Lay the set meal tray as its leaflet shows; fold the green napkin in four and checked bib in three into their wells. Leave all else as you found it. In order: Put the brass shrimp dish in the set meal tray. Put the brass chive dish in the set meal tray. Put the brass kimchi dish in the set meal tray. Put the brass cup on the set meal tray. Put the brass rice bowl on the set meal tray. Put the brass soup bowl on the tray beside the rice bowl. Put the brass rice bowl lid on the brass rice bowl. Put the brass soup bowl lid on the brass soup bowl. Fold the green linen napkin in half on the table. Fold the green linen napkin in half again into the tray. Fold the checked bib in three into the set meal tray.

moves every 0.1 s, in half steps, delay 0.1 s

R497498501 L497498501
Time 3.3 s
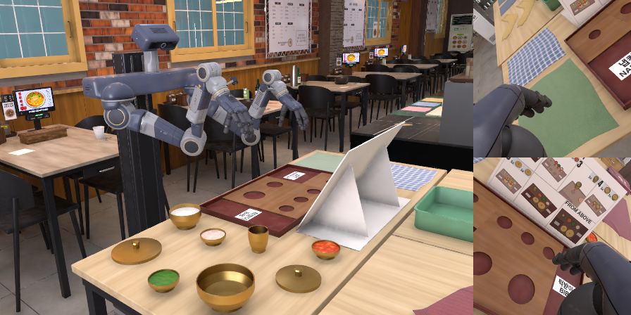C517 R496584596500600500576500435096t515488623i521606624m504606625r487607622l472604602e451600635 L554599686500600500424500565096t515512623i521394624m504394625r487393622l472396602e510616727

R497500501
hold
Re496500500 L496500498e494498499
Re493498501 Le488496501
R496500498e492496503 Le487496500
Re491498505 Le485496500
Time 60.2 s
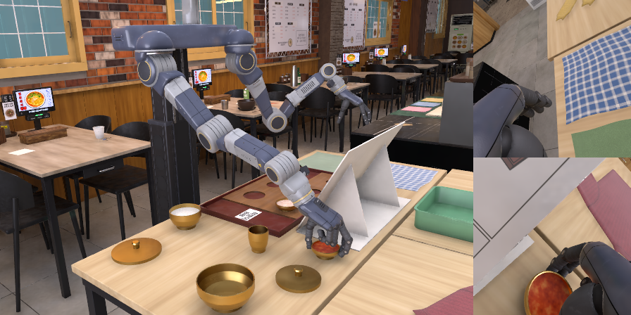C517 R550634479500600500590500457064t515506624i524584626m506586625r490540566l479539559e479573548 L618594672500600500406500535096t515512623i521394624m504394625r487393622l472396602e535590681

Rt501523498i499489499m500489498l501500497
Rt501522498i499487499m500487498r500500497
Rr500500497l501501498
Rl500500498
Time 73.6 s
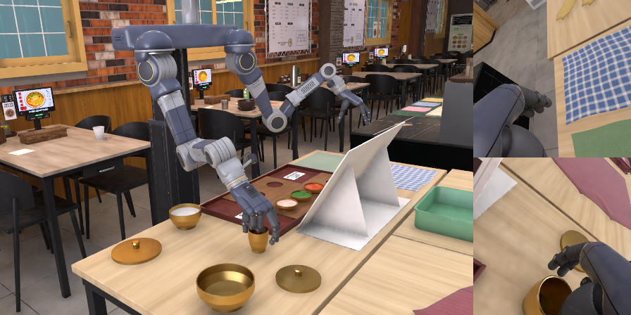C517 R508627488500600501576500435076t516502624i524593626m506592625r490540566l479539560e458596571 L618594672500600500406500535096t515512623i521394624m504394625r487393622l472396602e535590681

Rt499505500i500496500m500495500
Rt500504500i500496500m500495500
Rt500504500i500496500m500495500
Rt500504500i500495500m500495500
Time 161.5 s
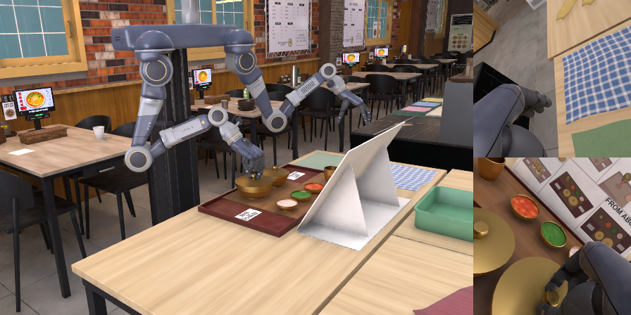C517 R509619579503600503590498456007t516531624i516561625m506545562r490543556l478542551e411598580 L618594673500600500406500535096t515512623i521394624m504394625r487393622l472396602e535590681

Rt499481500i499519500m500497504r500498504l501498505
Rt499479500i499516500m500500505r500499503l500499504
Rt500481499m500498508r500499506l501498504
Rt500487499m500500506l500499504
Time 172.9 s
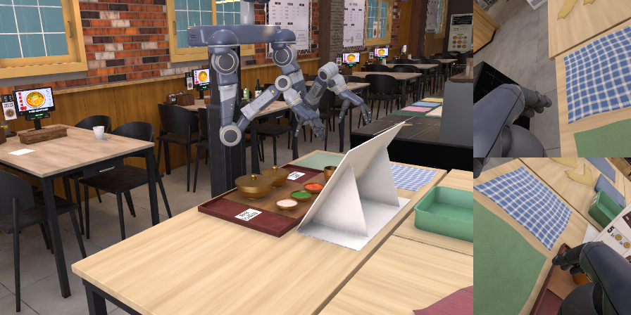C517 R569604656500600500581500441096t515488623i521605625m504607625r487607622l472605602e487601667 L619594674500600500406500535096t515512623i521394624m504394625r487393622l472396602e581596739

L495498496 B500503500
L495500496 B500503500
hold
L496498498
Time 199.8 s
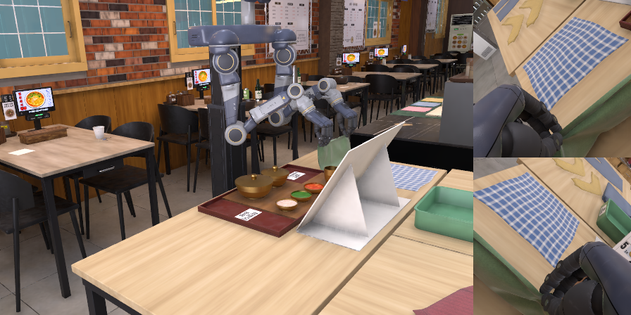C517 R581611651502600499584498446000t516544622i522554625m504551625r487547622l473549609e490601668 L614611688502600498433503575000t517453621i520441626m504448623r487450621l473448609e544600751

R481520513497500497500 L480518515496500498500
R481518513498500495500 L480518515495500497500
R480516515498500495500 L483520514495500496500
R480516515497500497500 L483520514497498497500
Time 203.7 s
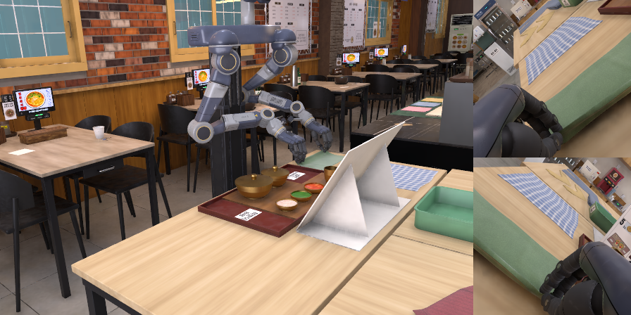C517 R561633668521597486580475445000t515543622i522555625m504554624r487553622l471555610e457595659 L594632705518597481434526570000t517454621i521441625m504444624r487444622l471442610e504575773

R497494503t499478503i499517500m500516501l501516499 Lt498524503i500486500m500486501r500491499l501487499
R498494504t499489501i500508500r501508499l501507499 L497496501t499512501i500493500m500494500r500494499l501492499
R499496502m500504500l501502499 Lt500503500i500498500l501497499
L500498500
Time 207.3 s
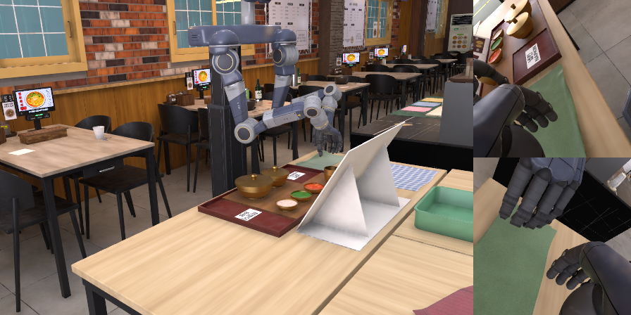C517 R589623660500600500572501569052t515513624i521580625m504580625r487581621l472583609e509597668 L586622696500600499559500581052t515486625i521420625m504420625r487419621l472417609e547601753

R530526540501488498500 L463528461500512500500
R523528537501494498500 L469532466500506500500
R515528529500496500500 L479532475
R510526522 L488528483
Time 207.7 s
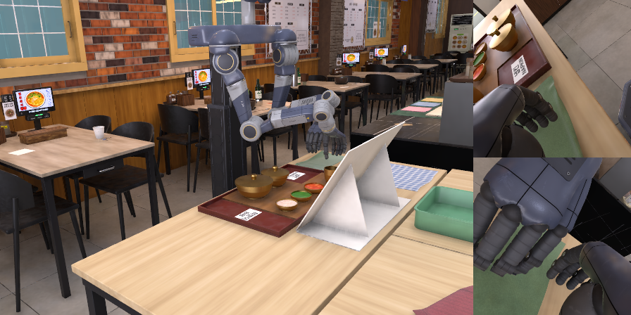C517 R595629667500600500566500575052t515513624i521580625m504580625r487581621l472583609e511597669 L580629688500600500565500576052t515486625i521420625m504420625r487419621l472417609e547600755

R507520514 L492522490
R501510507 L495512496
L498502499498502499500
hold
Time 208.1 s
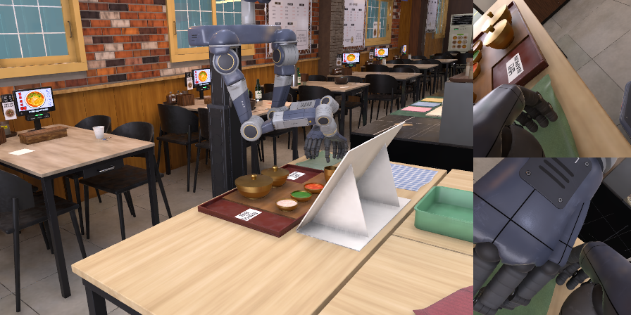C517 R597633670499600500565500576052t515513624i521580625m504580625r487581621l472583609e511597669 L578633686500600500565500576052t515486625i521420625m504420625r487419621l472417609e547600756

L498500499500500500500
hold
hold
R495506502 L499504502
R493512506 L499512502
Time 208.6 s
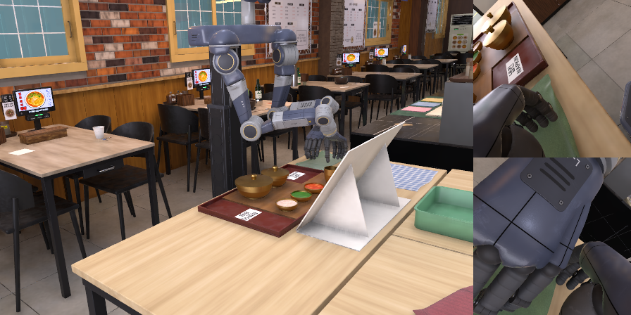C517 R596633670500600500565500576052t515513624i521580625m504580625r487581621l472583609e511597669 L578633686500600499565500576052t515486625i521420625m504420625r487419621l472417609e547600756

R495512506 L498514504
R496510505 L499512502
R497508503 L500510500
R497508501 L498508499
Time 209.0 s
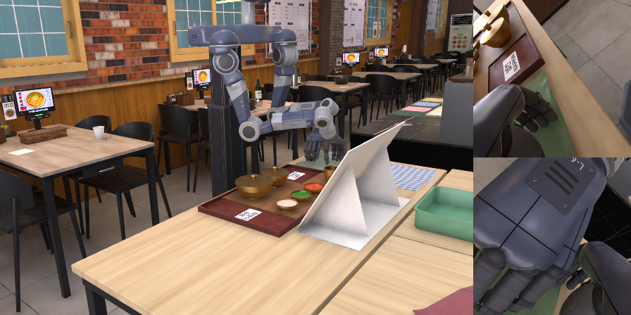C517 R596636671500600500565500576052t515513624i521580625m504580625r487581621l472583609e509597670 L579636686500600500565500576052t515486625i521420625m504420625r487419621l472417609e547600756

R497508501 L497508501
R497510501
Rt501501500
R498508499i500501500 L499506502
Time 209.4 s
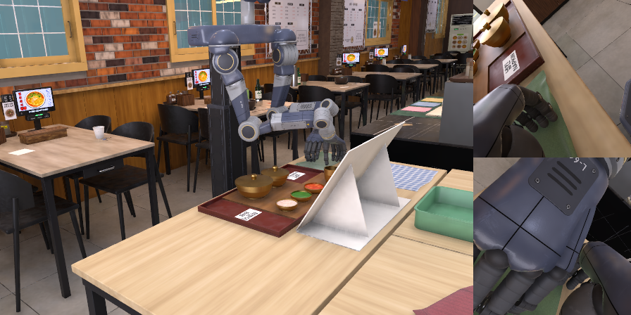C517 R596636671500600500565500576052t514512624i521579625m504580625r487581621l472583609e509597670 L578636686500600499565500576052t515487624i521420625m504420625r487419621l472417609e547600756

hold
Rm500502501
Ri500502500 Lm499499501
R497506501t501502500 Li500499500
Ri499502500 L499504502t500499500
hold
Li501499500
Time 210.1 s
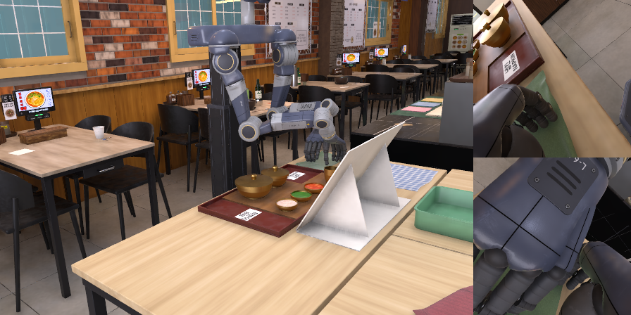C517 R596636671500600500565500576053t515513624i520581625m504580625r487581621l472583609e509597670 L579636686500600499565501576052t515487624i521420625m504420625r487419621l472417609e547600756

Rt500502500
Rm499503501 Lm500498500
Ri501500500
Rt500505500i501496500m500498501r500496500l500495500 Lt500495500i500504500m500504500r500504500l500506500
Rt500512500i501488500m500489501r500488500l500488500 L497506501t500488500i499512500m500512500r500512500l500512500
R498508499i500488500 Lt500492500i499509500m500509500r500508500l500505500
Rt500503500i500499500m500499500r500495500l500496500 Li500502500m501500500l500503500
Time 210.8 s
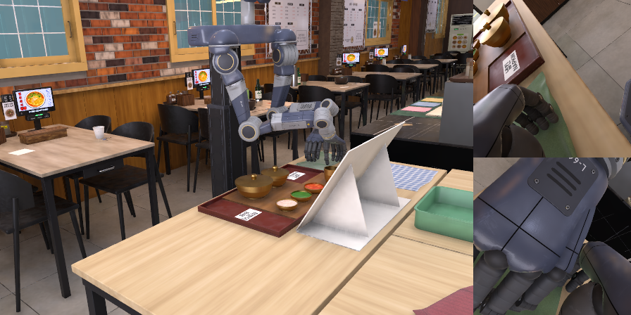C517 R596636671501600500565500576036t515521625i521572625m504572625r487571621l472573609e510597670 L579636686500600499565500576038t515481625i521428625m504428625r487428622l472426609e547600756

Rt501508498i500498499m500499499r500496500l500497500 Lt501490498i500503499m500500499r500504500l500504500
Rt501511498i500496499m500498499r500497500l500497500 Lt501489498i500504499m500501499
R496508500
Rr500498500 L499506502t501494499i500504500m500502500r500502500
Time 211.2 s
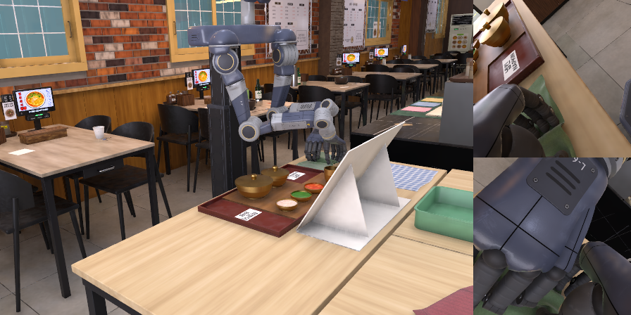C517 R596636671500600500565500576024t516530623i521569624m504570624r487567621l472570609e510597670 L578636686500600499565501576027t515471623i521430624m504429624r487432622l472430609e547600756

Rt500503500i500497500m500498501r500498500l501498500 Lm500502500r500502500l501502500
Rt500503500i500497500r500497500l501497500 Lt500497500i500503500
R496508500m500498501 L499508502i500503500m500502500r500502500l500502500
Ri500497500m500498500r500497500l500497500 Lt500498500i500504500m500502501r500502500l500502500
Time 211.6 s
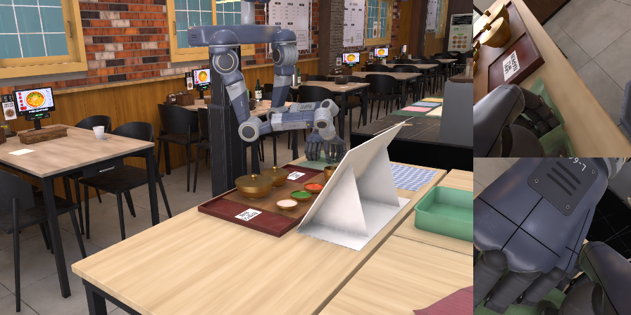C517 R596636671501600500565499576018t516534623i521566624m504567624r487565621l473567609e509597670 L578636686500600499565501576021t516468623i521432624m504431624r487434622l473432609e547600756

R496510498t499500500i500499500 Lt500498500r500502500l500502500
Rt500498501r500498500l500498500 Lt500497500i500504500m500502500r500502500l500502500
Rt500497501m500500501 Lt500499500m500502500r500503500l500503500
Rt499496501i500501501l500499500 Lt500501500i500501500
Rr500499500l500499500 Lt500503501r500502500l500502500
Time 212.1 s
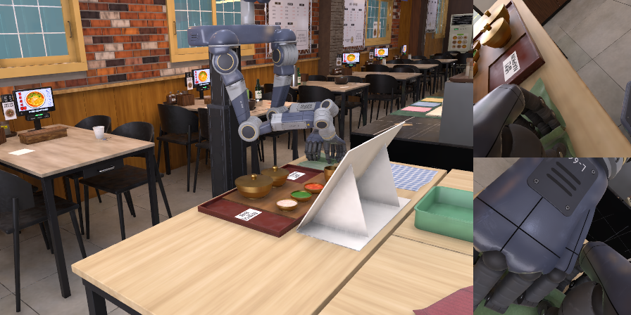C517 R596636671501600500565499576016t516534623i521565624m504566624r487562621l473564609e509597670 L578636686500600499565501576016t516465623i521436624m504434624r487437622l472435609e547600756

Lt500504501
Rm500500501r500499500l500499500 Li500499501r500501500l500501500
Rt500497501 Lm500500501
Rt500502500i500499500m500499500 Lt500499500i500502500m500501500
Rt501512496i499493498m500496499 L500506504t501488496i500507498m500504499
R495508497t502523491i499488496m500493498r500499500l500499500 Lt502477491i500513496m500507498r500501500l500501500
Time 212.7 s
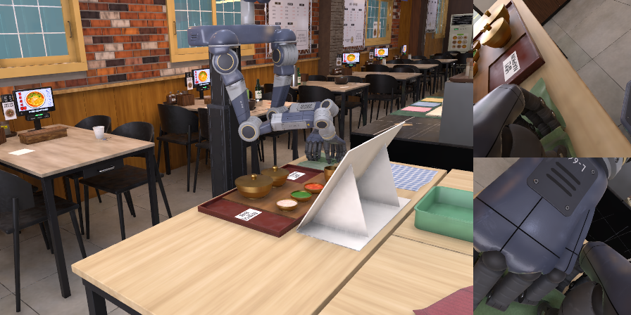C517 R596636671501600500565499576014t515534623i521563624m504564624r488561621l473563609e509597670 L578636686500600499565501576014t516465623i521437624m504435624r487439622l472437609e547600756

Rt503525490i499487496m500492498 Lt503476490i500513496m500507498
R496506500t502516493i500491497 L499504502t502484493m500505499r500502500l500502500
Rt502515493i500490497m500496499r500498500l500498500 Li499510497m500504499
Rt502516493i500489497m501496499r500497500 L497506501t502485494i499511497m500504499r500502500l500502500
R497508501i500488496m501495499l500497500 Lt502484493m501505499r500502500l500502500
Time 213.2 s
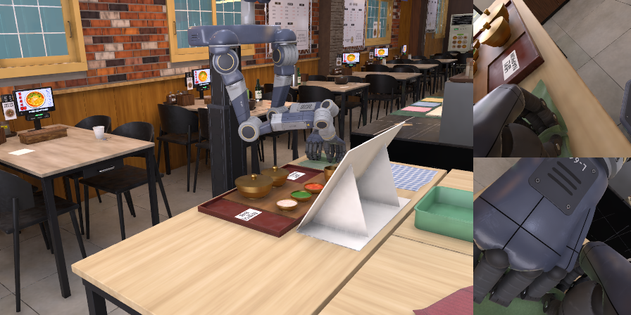C517 R596636671500600500565500576000t516545620i521559623m504559623r488559621l472561609e509597669 L579636686500600499565501576000t516455620i521442623m504441623r487441622l472439609e547600756

Rt502517492r500498500 Li499512496r500503500l500503500
Ri499487496m500494499r500498500l500498500 Lt502483492m501506498
R496508500 L499506502i499513496r500502500
Rt501518491m500494498l500499500 Lt502482492
Rt502519491i499486495m500494498r500498500l500498500 Li500514495r500501500l500501500
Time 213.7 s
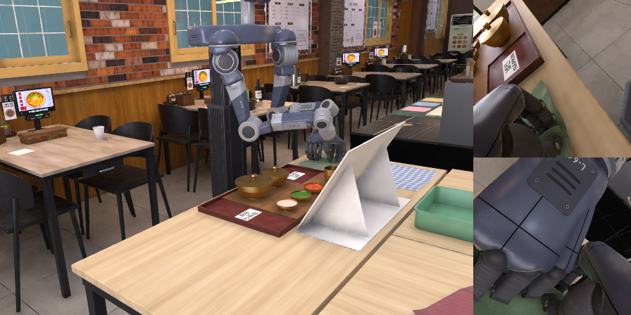C517 R596636671500600500565500576000t517544621i521558624m504557624r488555621l472557609e509597669 L579636686500600499565501576000t516456621i521442624m505443624r487444622l472442609e547600756

Rt502520491 Lt502481491i500514495m500506498r500501500l500502500
Rm500494498 L499506502i500515495r500502500
R496508500m500493497r500499500l500499500
Rt502521490i499485494l500499500 Lt502480491
Rm501493497r500499500 Lm500506498r500501500l501501500
R497506501 Lt502479490i498515494
R498506499i500484494 Li498516494m500507498r500501500l500502500
Rl500499500 Lt502478489m500507497r500501500
hold
Rm500493497r500499500 Li500517493m500507497r500501500
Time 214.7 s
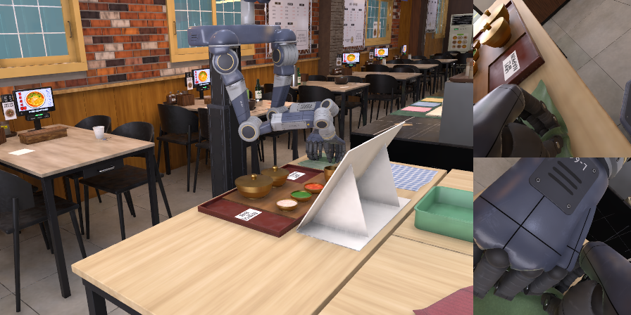C517 R596636671500600500565500576000t517544621i521558625m504557624r488553621l472555609e509597669 L579636686500600499565501576000t516456622i520442625m504444624r487447622l472446609e547600756

R496504500 L497504501r500501500
R497498501 L497496503i499517493
R497488501 L496486505r500501500l500501500
R497474501t502521489m501493497 L497474503
R497464501 L497466501
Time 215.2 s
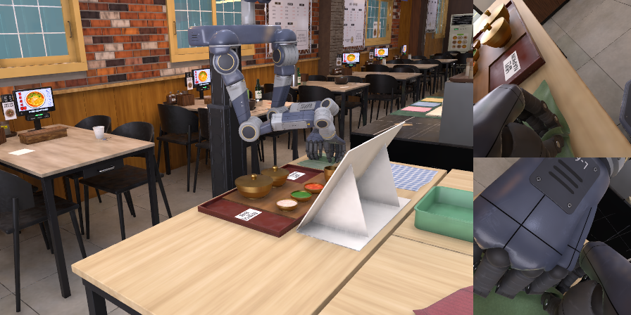C517 R596635671499600500565500576000t517545621i521558625m504556624r488552621l472555609e510597669 L579634687500600499565500576000t517456622i521442625m503445624r487448622l472446609e547600756

R497460501 L498464499i499518493
R497460497 L497462497
R497460492 L496460494
R497460492 L495462491t502477489m501506497
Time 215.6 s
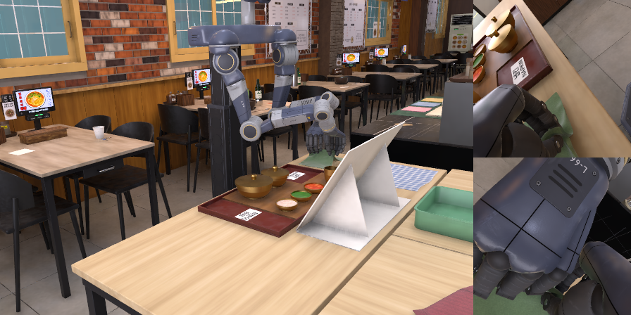C517 R595626671500600500565500576000t517545621i521558625m504556624r488552621l472555609e512597669 L578626686500600499565500576000t517456622i521442626m503446624r487448622l472447609e549601753

R497460492 L495462491
R495462491 L494462493r500501500
R495464491 L494462493i499519492m501507497l501501500
R497462492 L493462492
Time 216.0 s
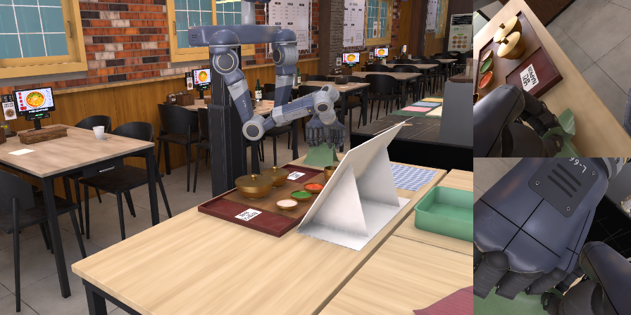C517 R595618669500600500565500576000t517545621i521558625m504556624r488552621l472555609e514595669 L578617684500600499565500576000t517455622i521441626m504446624r487449622l472447609e551601749

R497460492 L494462495t502477488
R495460491i499483493 L494462495
R495460491 L494462493
R495464491 L493464492
